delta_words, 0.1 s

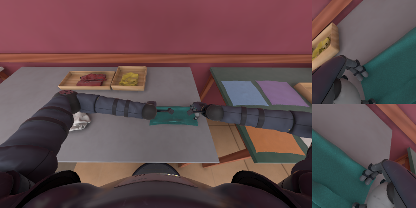R 243 585 342, 0 100 2, -2 -2 100, 47, tips 15 14 124, 23 76 125, 6 76 125, -10 40 66, -21 39 60. L -17 585 347, 0 100 2, 0 2 -100, 47, tips 15 -14 124, 24 -76 125, 6 -76 125, -10 -41 66, -22 -39 59. Base. Head 0 54. Camera 602, 0 81 58, 100 0 0

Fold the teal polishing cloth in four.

R down 1 tipaway 0 close 10t500509500i500497500m500496499r500501498l500501498 L down 1 tipnear 1 close 10t501491499i500504499m500503499r500500498l501499499 B500500500
